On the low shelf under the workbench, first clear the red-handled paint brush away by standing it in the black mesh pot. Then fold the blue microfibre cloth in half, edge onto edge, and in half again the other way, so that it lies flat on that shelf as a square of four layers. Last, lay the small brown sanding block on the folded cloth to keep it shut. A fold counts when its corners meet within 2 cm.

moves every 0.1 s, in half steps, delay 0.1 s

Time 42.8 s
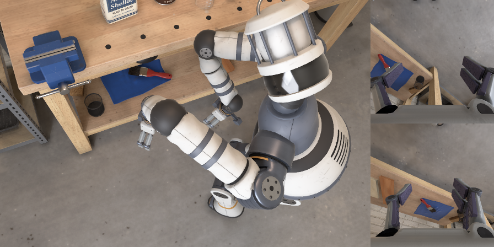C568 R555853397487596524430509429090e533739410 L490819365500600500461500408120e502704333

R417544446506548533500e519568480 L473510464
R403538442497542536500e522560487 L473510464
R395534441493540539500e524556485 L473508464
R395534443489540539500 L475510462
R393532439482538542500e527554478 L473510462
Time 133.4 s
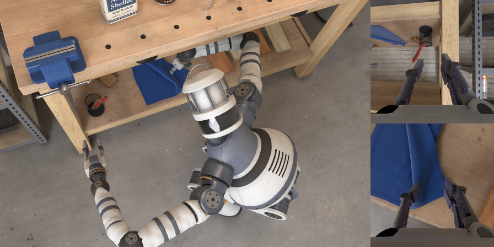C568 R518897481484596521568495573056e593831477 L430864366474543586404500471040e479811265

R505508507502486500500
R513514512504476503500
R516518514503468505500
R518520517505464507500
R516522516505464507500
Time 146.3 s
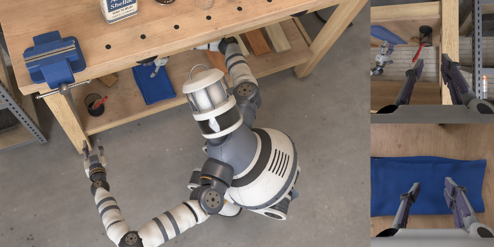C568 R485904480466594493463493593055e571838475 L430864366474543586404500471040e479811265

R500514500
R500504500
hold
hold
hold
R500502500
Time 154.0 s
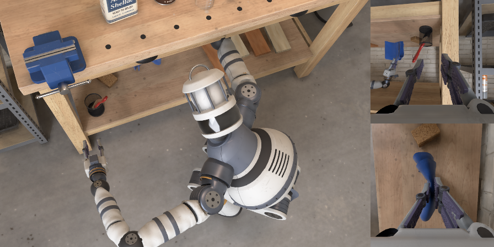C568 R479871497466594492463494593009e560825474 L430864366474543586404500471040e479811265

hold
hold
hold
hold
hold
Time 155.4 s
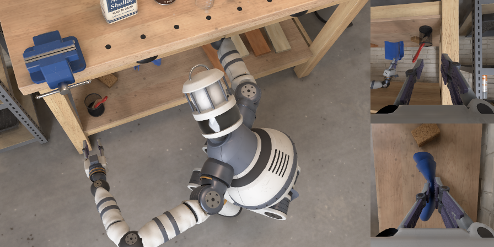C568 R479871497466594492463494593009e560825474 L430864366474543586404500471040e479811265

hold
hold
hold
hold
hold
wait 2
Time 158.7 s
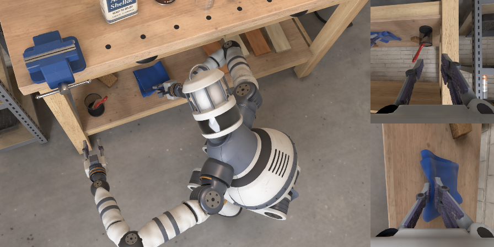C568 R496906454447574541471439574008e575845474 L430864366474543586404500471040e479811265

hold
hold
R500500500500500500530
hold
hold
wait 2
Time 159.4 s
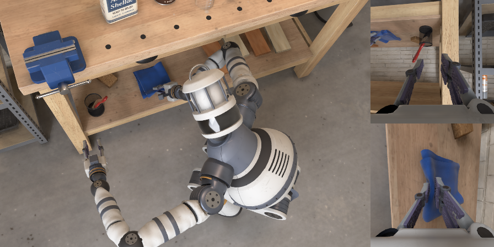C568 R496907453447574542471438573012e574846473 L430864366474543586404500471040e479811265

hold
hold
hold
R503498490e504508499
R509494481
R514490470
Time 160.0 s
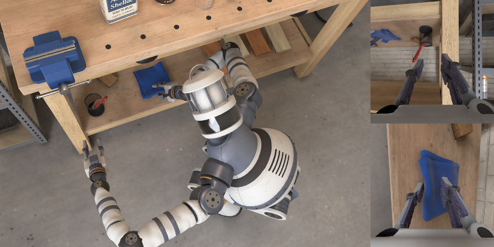C568 R497906452447574542471438573039e575846473 L430864366474543586404500471040e479811265

R513482465
R513464467
R509448475498502502500
R502446484489512505500
R493456493481522507500
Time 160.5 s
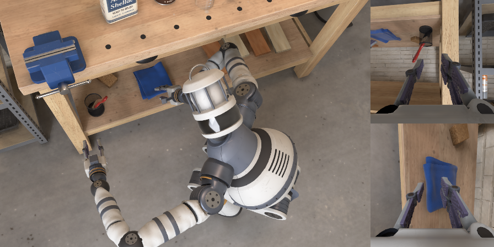C568 R500898445446573542472438574039e573847473 L430864366474543586404500471040e479811265

R486468500472532512500
R483476504466538515500
R483480506461542517500
R483482506462542515500
R483482506464540515500
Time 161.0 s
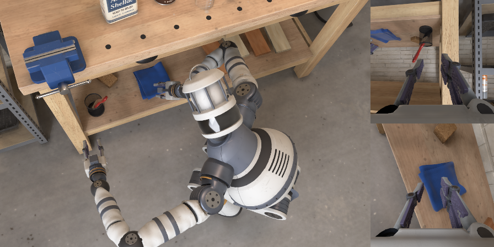C568 R497892445449578537499456590039e572844473 L430864366474543586404500471040e479811265

R483480504463540517500
R483480506463542517500e504506499
R483480506466540515500
R485484504470534514500
R488486502476526511500
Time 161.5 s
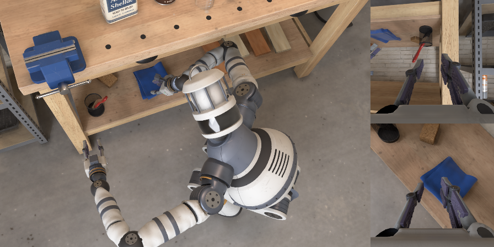C568 R493887446450582530536488593039e572845473 L430864366474543586404500471040e479811265

R494492503487514506500
R498496502494506503500
hold
hold
R487502504502500500540
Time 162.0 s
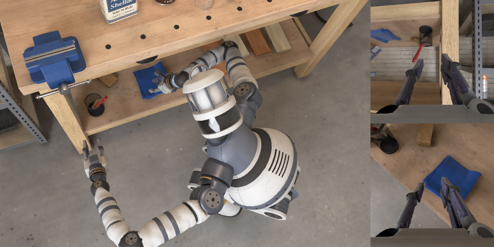C568 R491885447449582526547501588039e573844473 L430864366474543586404500471040e479811265

R470506510502502502540
R445508519503504505540
R424512526505506507540
R405514533505506507540
R394514536505506509500
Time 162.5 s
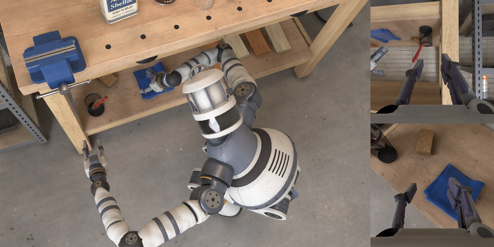C568 R479887451448580530550500587079e567846471 L430864366474543586404500471040e479811265

R390514537505508511500
R390514539507508511500e433518460
R392516540507508511500
R392514538507508511500
R396512536507508511500
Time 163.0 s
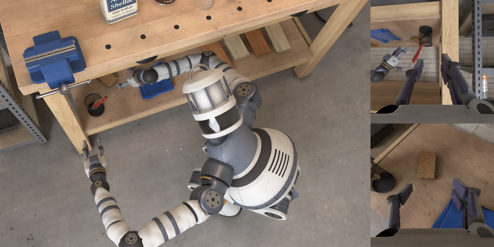C568 R455891460446576536555500583088e550850463 L430864366474543586404500471040e479811265

R407510532507506509500
R432508523505504509500
R454504514
R477502507
R492500503502500502500
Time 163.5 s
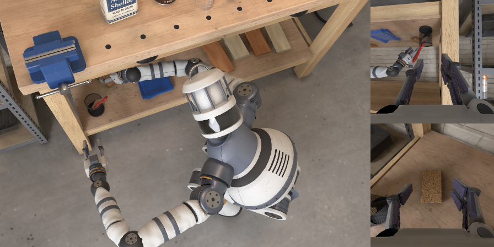C568 R435894467444572541559500581088e535849452 L430864366474543586404500471040e479811265

hold
hold
hold
R496514501
R491530505
R487546506
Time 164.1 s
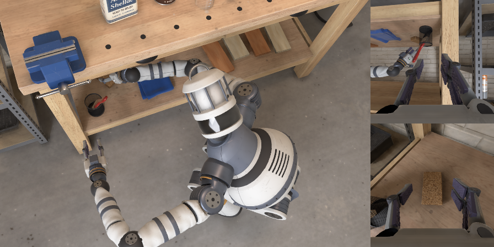C568 R434895468443571542559500581088e534849451 L430864366474543586404500471040e479811265

R486550510
R486550510
R486544510
R489532507
R493522505
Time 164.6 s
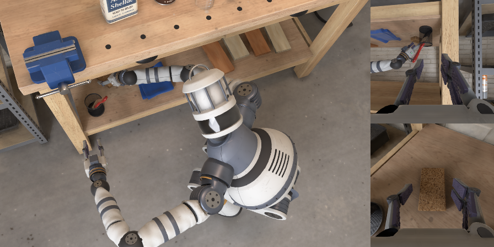C568 R431906470443571541559500581088e530851444 L430864366474543586404500471040e479811265

R497510504
hold
hold
R500500500500502500460
R500500500500502500460
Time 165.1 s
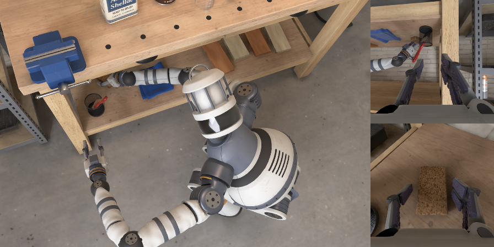C568 R430909471443571542559500581088e528851442 L430864366474543586404500471040e479811265

R498500500500500500460
hold
R500500500500500500460
R500500498500500500460
R500500500500500500490
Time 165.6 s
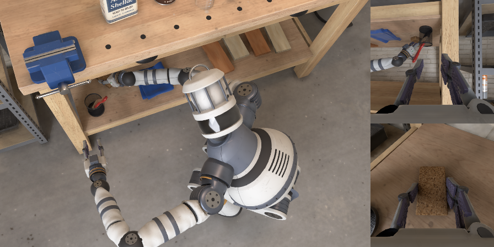C568 R430909471443571542560500580061e528851441 L430864366474543586404500471040e479811265

R500500500500500500490
R500500500500500500490
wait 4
R502486498
R507468495
R515442492
R525428491500504500500e532492547
R549436495500510500500
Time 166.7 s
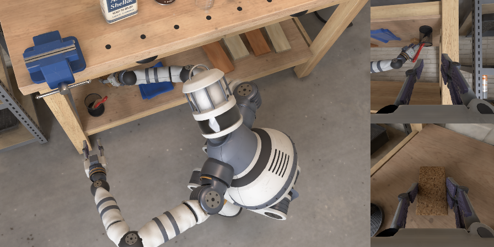C568 R431905470443571542560500580061e530850446 L430864366474543586404500471040e479811265

R575458500500518500500
R600482506500526500500
R612494507498530498500
R620500508498532498500
R622500509500532498500
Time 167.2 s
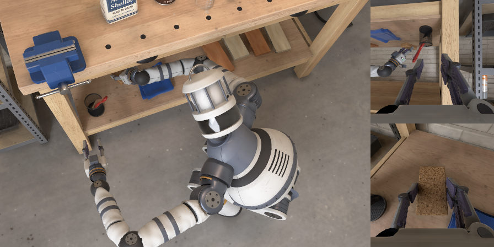C568 R450894469449570550571501570061e544852459 L430864366474543586404500471040e479811265

R622500511500534498500
R622502509501534496500e560512522
R620500508501534496500
R614502508500532498500
R592500509500526498500
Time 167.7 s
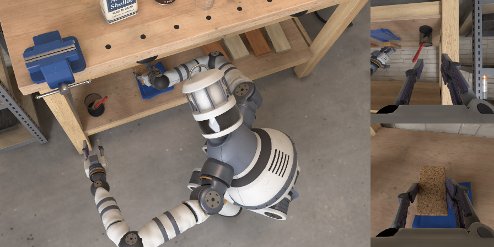C568 R480893470464571561587501550061e560854466 L430864366474543586404500471040e479811265

R562500506500520498500
R532500502
hold
hold
hold
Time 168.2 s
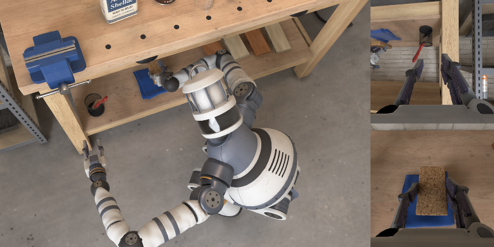C568 R494893471473571566593501537061e567854468 L430864366474543586404500471040e479811265

hold
R498510502
R497520504
R497530504
R495532503
R496530501
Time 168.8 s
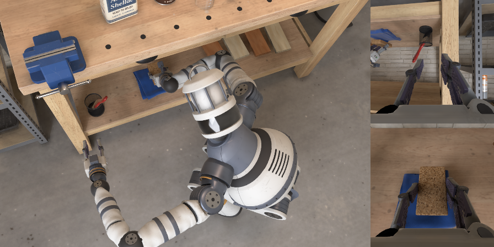C568 R493896472474571566593500537061e567855468 L430864366474543586404500471040e479811265

R498524500
R502522500
R502520500
R500516500
R498510498
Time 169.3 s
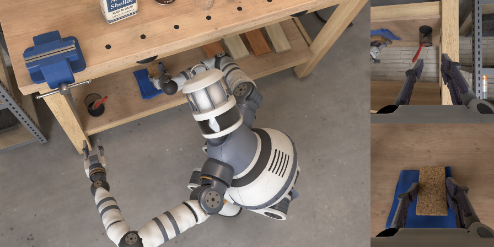C568 R493903472474571566593500537061e567857466 L430864366474543586404500471040e479811265

R500506500
R500504500
hold
hold
R500502500498500500519
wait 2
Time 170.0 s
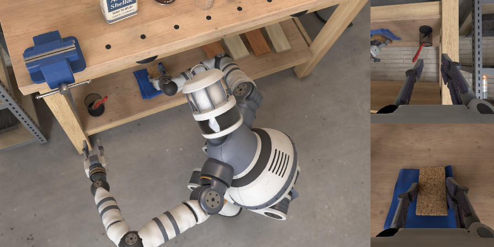C568 R493904472473571566593500537061e567857466 L430864366474543586404500471040e479811265

hold
hold
hold
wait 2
R501492496
R503482494
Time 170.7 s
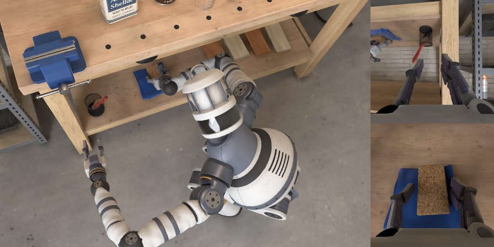C568 R493905472474571565593501537080e567857466 L430864366474543586404500471040e479811265

R503468490
R506458489
R505446480498500498500
R504438474495500495500
R499428464487500494500e469470506
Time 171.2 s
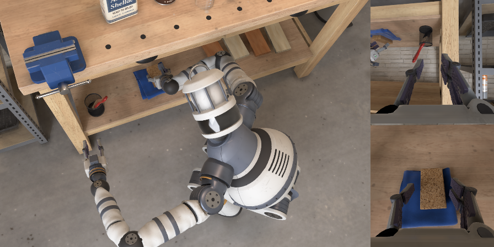C568 R494898470473571565593501537080e567855467 L430864366474543586404500471040e479811265

R498426455483500492500e460452511
R498438459485500494500e462446511
R500456472489500494500e471454508
R500478486
R501490496496502497500
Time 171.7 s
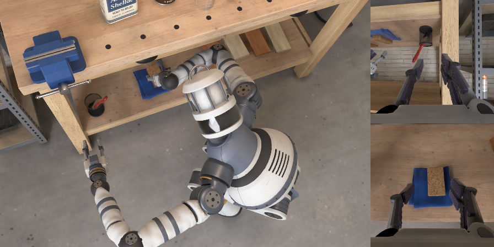C568 R494882461476578557593501538080e560845470 L430864366474543586404500471040e479811265

hold
hold
hold
L509504507500502500500
L520510517500504500500
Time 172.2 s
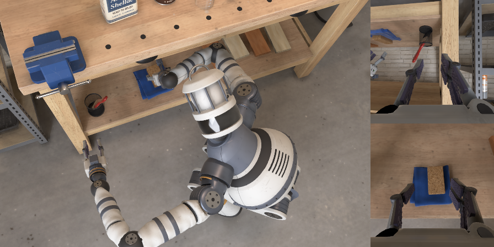C568 R494880460478580556593500537080e559844470 L430864366474543586404500471040e479811265

L536522533502506500500
L550532547502508500500
L562542561504512501500
L571546568504514501500
L575550569504514501500
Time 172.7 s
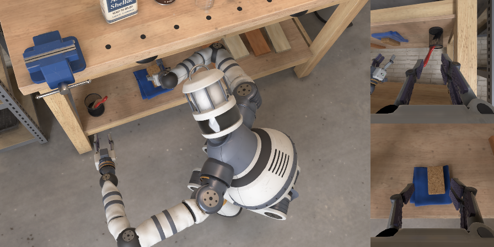C568 R494880460478580556593500537080e559844470 L439870375479542588403501477040e476817268

L575548571504514501500
L569546574506514501500
L556544578506512501500
L538540588504510501500
L523536596502508500500
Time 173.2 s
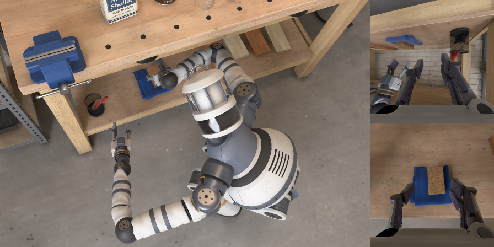C568 R494880460478580556593500537080e559844470 L457883395490538592401501489040e473832279

L510530602502508500500
L503530607502508502500
L499530609502506502500
L499528609502506500500
L499528609502506500500
